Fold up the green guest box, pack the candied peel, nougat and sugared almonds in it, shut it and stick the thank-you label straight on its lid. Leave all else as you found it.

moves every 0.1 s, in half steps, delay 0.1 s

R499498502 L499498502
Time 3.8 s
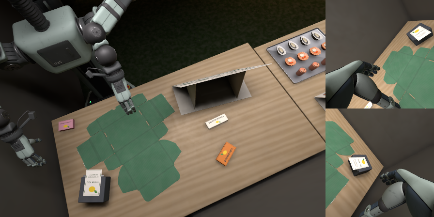C569 R366672275500600500539500408081t513490603i518589604m503589605r489590602e322585347 L453659322500600500461500592081t513510603i518411604m503411605r489410602e465600407

E510498
E534492
E568485
E600478
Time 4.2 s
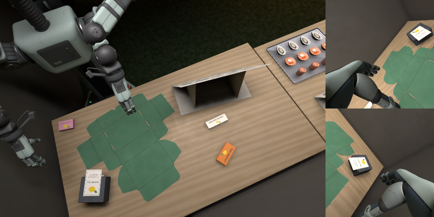C569 R366672275500600500539500408081t513490603i518589604m503589605r489590602e322585347 L453659322500600500461500592081t513510603i518411604m503411605r489410602e465600407

E620474
E623473
E608476
E577483
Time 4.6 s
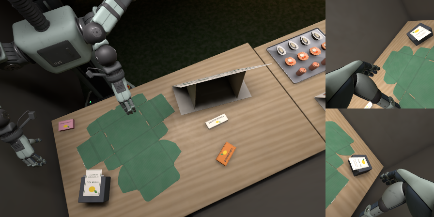C569 R366672275500600500539500408081t513490603i518589604m503589605r489590602e322585347 L453659322500600500461500592081t513510603i518411604m503411605r489410602e465600407

R496500502
hold
hold
hold
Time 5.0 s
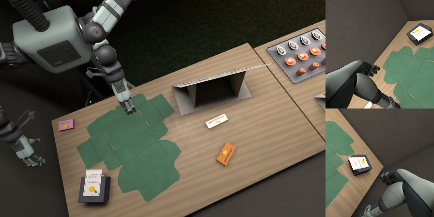C569 R366672275500600500539500408081t513490603i518589604m503589605r489590602e322585347 L453659322500600500461500592081t513510603i518411604m503411605r489410602e465600407

hold
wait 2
E492503
E468512
E436524
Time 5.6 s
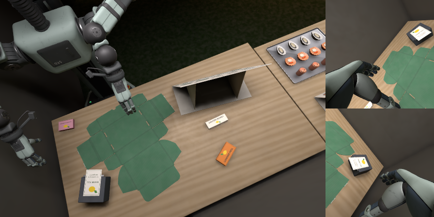C569 R366672275500600500539500408081t513490603i518589604m503589605r489590602e322585347 L453659322500600500461500592081t513510603i518411604m503411605r489410602e465600407

E407536
E393541
E399539
E425529
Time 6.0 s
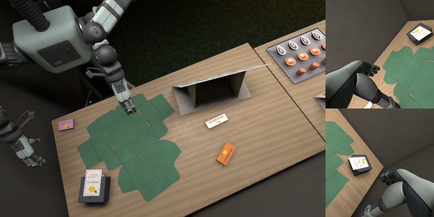C569 R366672275500600500539500408081t513490603i518589604m503589605r489590602e322585347 L453659322500600500461500592081t513510603i518411604m503411605r489410602e465600407

hold
hold
hold
hold
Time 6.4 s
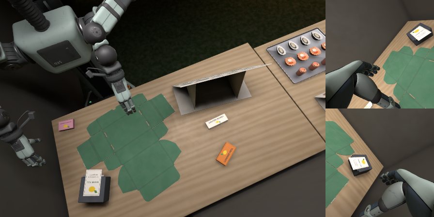C569 R366672275500600500539500408081t513490603i518589604m503589605r489590602e322585347 L453659322500600500461500592081t513510603i518411604m503411605r489410602e465600407

hold
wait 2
B498504502
B494514506
B487528513
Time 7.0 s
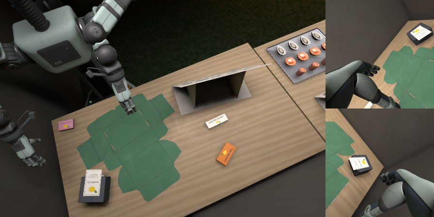C569 R367673275500600500539500408081t513490603i518589604m503589605r489590602e322585347 L454659322500600501461500592081t513510603i518411604m503411605r489410602e465600408

B481541519
B477549523
L507500511 B477551523
B478547522
